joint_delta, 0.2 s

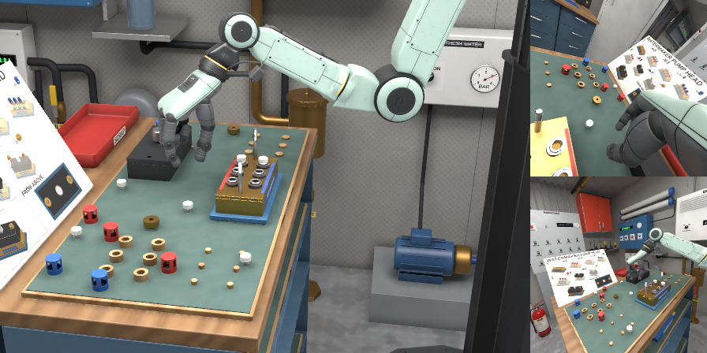R joints 3 13 106 15 -85 -21, 631 36 101, 0 1 -100, 94 35 0, 17, tips 19 31 149, 20 81 150, 8 53 89, -13 48 79. Torso joints 761. Base. Camera 672 1443 720, -12 -90 -43, -99 13 1

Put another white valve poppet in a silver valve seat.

R495545414465558541499t500500500i500500500m499499500r500500499
